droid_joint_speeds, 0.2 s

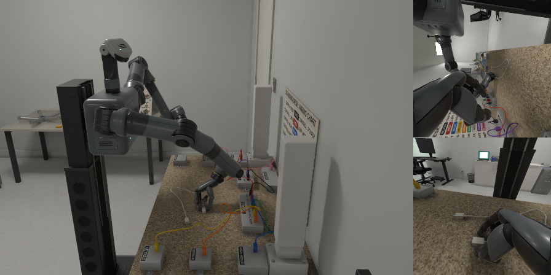R joints 84 18 -125 55 -51 88 57, 445 -118 15, 2 -53 -85, -99 11 -9, 11, tips 17 27 123, 25 65 125, 6 44 75, -13 40 67. L joints 29 123 -89 127 18 53 -25, 361 321 177, 68 -36 -64, 31 93 -20, 14, tips 17 -25 124, 25 -68 125, 6 -43 75, -13 -40 67. Torso joints 654. Base. Camera 497 -1399 808, -3 94 -34, 100 3 0

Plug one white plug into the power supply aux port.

[0.01, 0.02, 0.00, 0.03, 0.00, -0.01, 0.01, 0.88, 0.000, 0.000, 0.000, 0.000, 0.000, 0.000, 0.000, 0.000, 0.000, 0.000, 0.000, 0.000, 0.00, 0.00, 0.00, 0.00, 0.00, 0.00, 0.00, 0.85, 0.000, 0.000, 0.000, 0.000, 0.000, 0.000, 0.000, 0.000, 0.000, 0.000, 0.000, 0.000, 0.000, 0.000, 0.000, 0.00]
